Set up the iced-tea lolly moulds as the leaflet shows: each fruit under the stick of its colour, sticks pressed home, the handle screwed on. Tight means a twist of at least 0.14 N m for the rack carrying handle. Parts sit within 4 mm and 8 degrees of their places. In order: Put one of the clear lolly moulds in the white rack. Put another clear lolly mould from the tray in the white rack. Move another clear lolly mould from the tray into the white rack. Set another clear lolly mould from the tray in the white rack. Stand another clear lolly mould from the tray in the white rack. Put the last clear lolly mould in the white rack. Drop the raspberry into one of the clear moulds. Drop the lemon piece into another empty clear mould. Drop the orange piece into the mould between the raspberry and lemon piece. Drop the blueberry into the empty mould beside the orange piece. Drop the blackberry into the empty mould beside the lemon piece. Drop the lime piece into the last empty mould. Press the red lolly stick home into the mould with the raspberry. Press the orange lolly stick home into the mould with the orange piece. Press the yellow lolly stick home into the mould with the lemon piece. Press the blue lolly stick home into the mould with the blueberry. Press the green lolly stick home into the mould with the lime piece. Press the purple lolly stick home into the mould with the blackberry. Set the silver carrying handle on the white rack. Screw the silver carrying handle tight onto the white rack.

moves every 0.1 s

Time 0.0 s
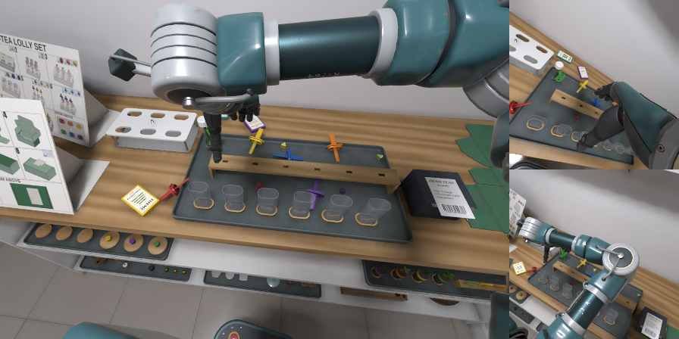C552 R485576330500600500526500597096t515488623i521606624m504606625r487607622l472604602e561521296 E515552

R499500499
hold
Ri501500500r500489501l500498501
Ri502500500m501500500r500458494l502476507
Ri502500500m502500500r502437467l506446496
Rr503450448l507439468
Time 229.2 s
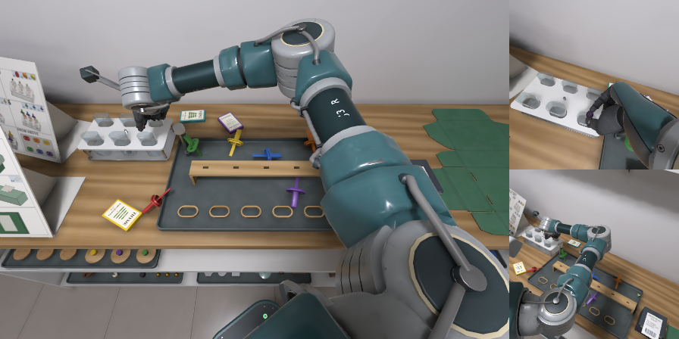C555 R418614370457590494506510599003t516533624i516559626m507544567r490542559l478540554e519550339 E466554

R497512500
R499507498t501505499i501494499
R499506498m500500501
R498507497i501494498r500500501l501500501
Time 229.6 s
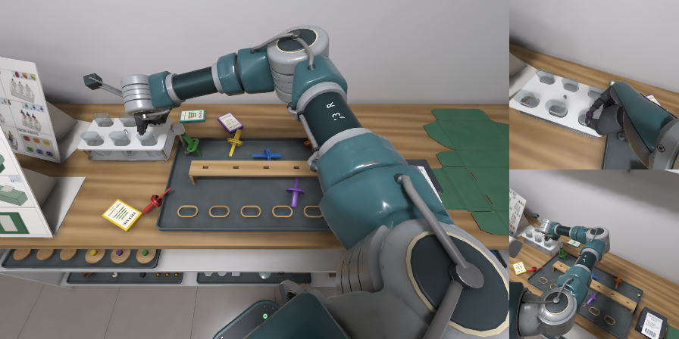C555 R417618370456590494506509599004t516532625i516559627m507544567r490542559l478540554e517552338 E466554

R499506498
R499504498
R500502499
hold
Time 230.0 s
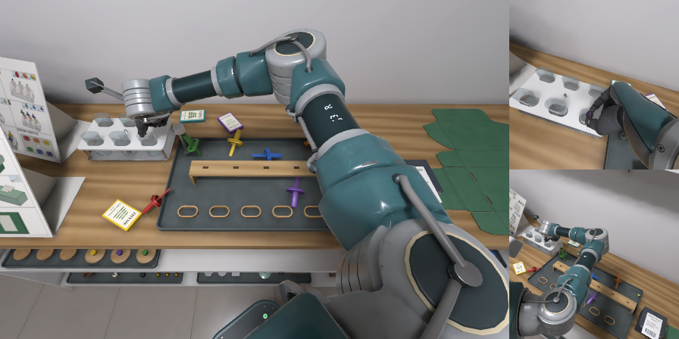C555 R416620370456590494506509599004t516532625i516558626m507544568r490542560l479540555e517553338 E466554

hold
Rt500505499i500496499
Rt500502500i500499500
Rt500499500i500501500
Rt500498500i500501500
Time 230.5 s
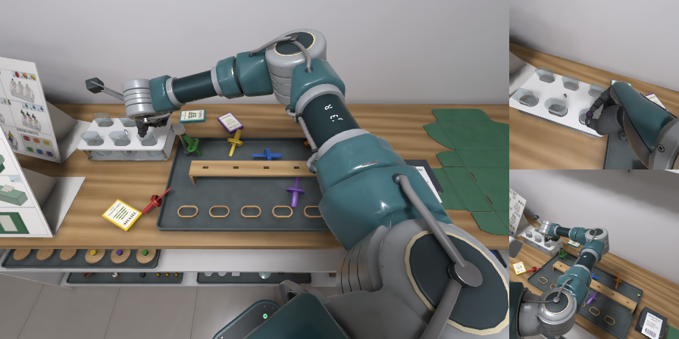C555 R417620370456590494506509599005t516532625i516560626m507544568r490542560l479540555e517553338 E466554

Rt500498500i500502500
Rt500498500i500502500
Rt500495500i499507500m500500501r500500501l500500501
Rt500497499i499506499m500500502r500499503l500499502
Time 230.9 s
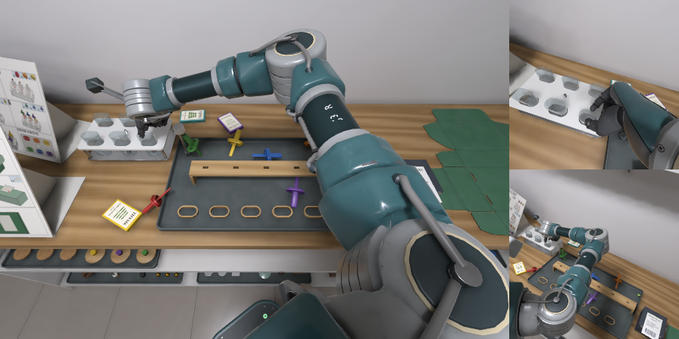C555 R417620370456590494506509599010t516528625i516562626m507544568r490542561l479540555e517553338 E466554

Rr500498503l500498503
Rm500500502r500499503
Rm499500502r500500502l500500502
Rm499500502r500500502
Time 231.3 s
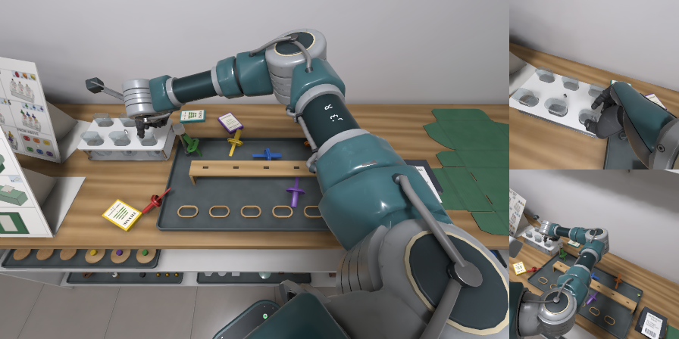C555 R417620370456590494506509599013t516527624i515567625m507544571r490540564l479539558e517553338 E466554

Rm500500502r500500502l500500501
Rm500500502l500500501
Ri500499500m500500502
R500497498m500500502
R500488498
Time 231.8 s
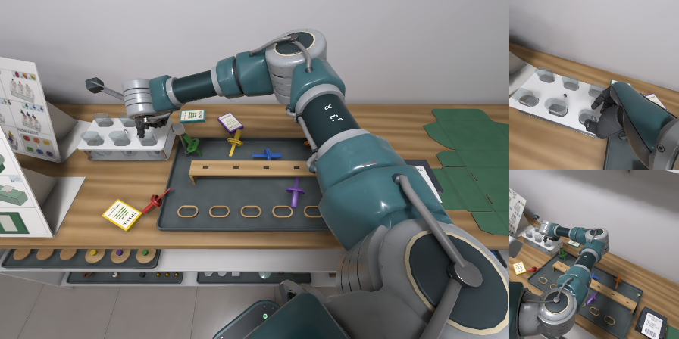C555 R417619370456590494506509599013t516527624i515567625m506543573r490540566l478539559e517553338 E466554

R500477499
R505468498e507482501
R512465498e514478501
R526471499500502498500e523482502
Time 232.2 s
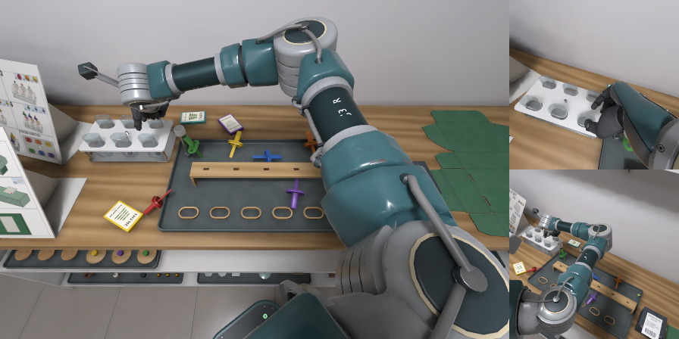C555 R419609370456590494506509599013t516527624i515566625m507543574r490540566l478539559e521548339 E466554

R539483500499504496500
R544488501499504495500
R546494500499504495500
R548496499500504495500
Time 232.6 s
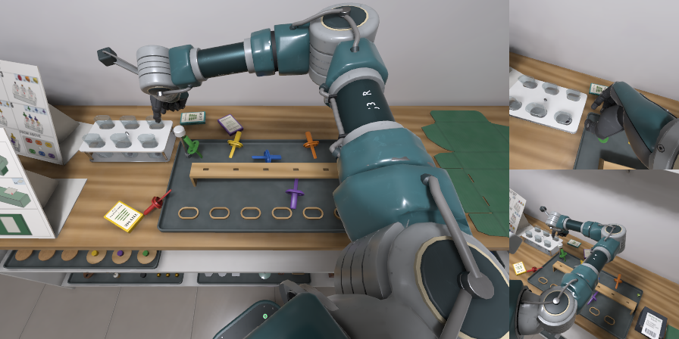C555 R436604371461592496512510599013t516527624i515566625m507543574r490540566l478539559e534544339 E466554

R550499499500503495500
R550500499499501495500
R550501499499500495500
R550503499500500495500
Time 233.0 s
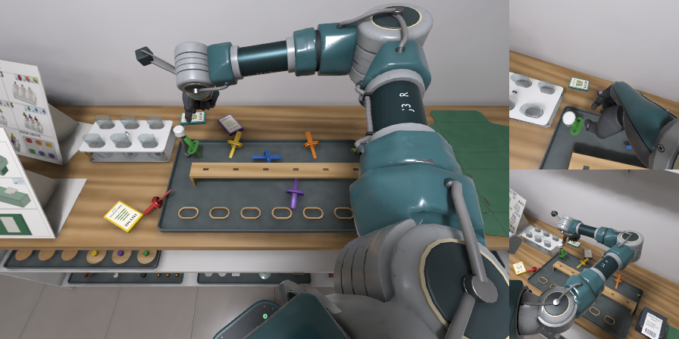C555 R458605371467594496516509598013t516527624i515566625m507543574r490540566l478539559e551544336 E466554

R551504499500500496500
R551504499500499496500
R551504500500499496500
R550503500500500495500
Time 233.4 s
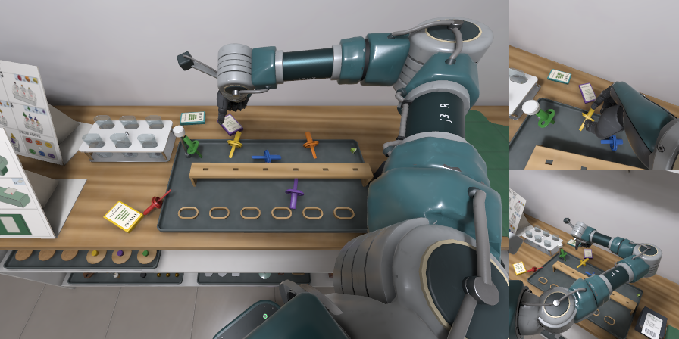C555 R479607371472596496515508598013t516527624i515566625m507543574r490540566l478539559e569546330 E466554

R551503500500500495500
R552504499500500496500
R553506498500499496500
R552506498500499496500
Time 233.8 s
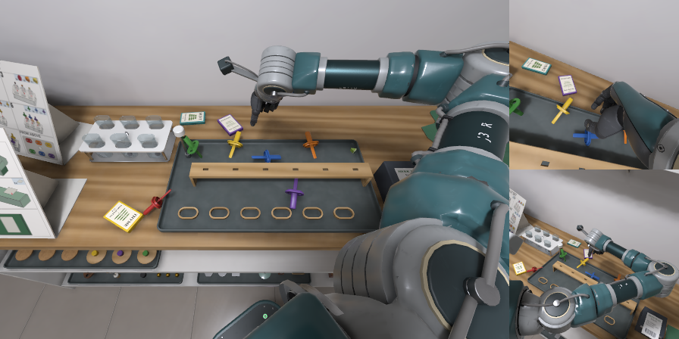C555 R501609371478598496515507599013t516527624i515566625m507543574r490540566l478539559e586550319 E466554

R551504498500500496500
R550503499500500496500
R549502501500500495500
R548503502500500495500e523512469
